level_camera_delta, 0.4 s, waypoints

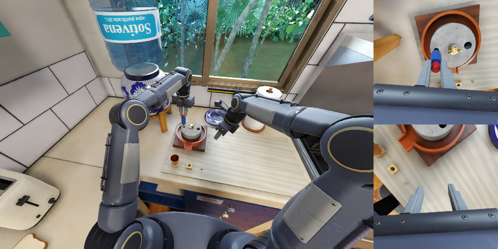R 163 493 426, -19 97 18, 68 0 73, 45. L -19 483 571, 0 100 0, 90 0 -43, 17. Base. Camera 695, 0 71 71, 100 0 0

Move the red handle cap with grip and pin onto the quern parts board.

R500500500500500500500 L504474491500506500483
